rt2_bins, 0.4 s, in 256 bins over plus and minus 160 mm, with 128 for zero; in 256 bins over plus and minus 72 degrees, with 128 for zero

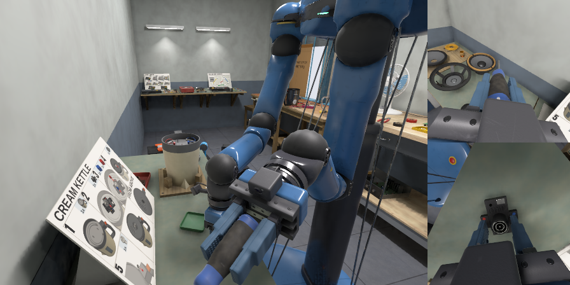R 405 252 34, 0 0 -100, 56 83 0, 43. L 444 542 291, 71 64 -31, 67 -74 0, 33. Base. Camera 480 739 507, -10 -93 -35, -99 11 1

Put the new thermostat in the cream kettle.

0 128 128 128 128 128 128 248 128 128 128 128 128 128 254 128 128 128
